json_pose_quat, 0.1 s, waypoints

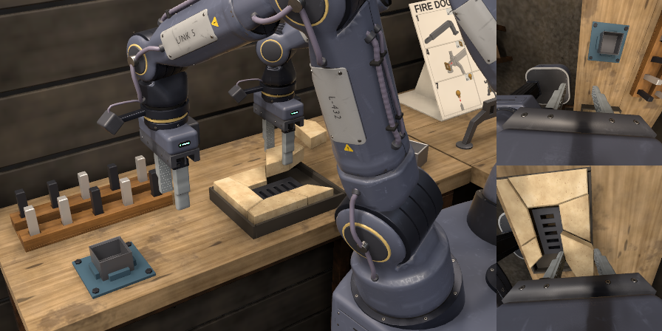R 479 48 80, 1 0 -100, 99 -10 1, 55. L 350 361 163, 0 0 -100, 100 -10 0, 50. Base. Camera -380 748 644, 71 -52 -47, -60 -80 -3
{"right": {"position": [0.479, 0.048, 0.080], "rotation": [0.002, 0.742, 0.670, 0.002], "gripper": 0.055}, "left": {"position": [0.350, 0.361, 0.163], "rotation": [0.001, 0.740, 0.672, 0.001], "gripper": 0.050}, "base": [0.000, 0.000, 0.000]}

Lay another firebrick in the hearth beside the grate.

{"right": {"position": [0.479, 0.045, 0.076], "rotation": [0.003, 0.742, 0.670, 0.002], "gripper": 0.043}, "left": {"rotation": [0.002, 0.737, 0.676, 0.003]}}
